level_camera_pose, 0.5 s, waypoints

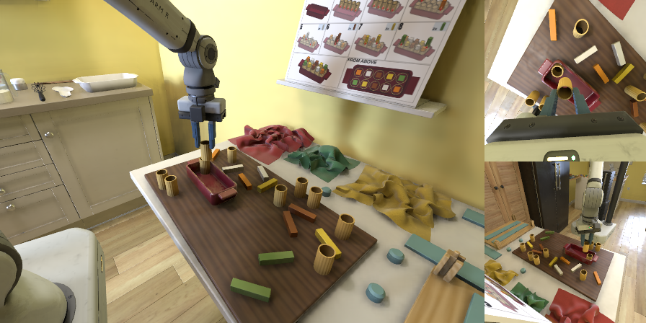R -99 267 554, -1 100 0, 98 1 -18, 30. Camera 404, 1 51 86, 100 -1 0
R475567388499600500598501482030

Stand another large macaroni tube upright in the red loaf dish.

R476568388500600500598500482026
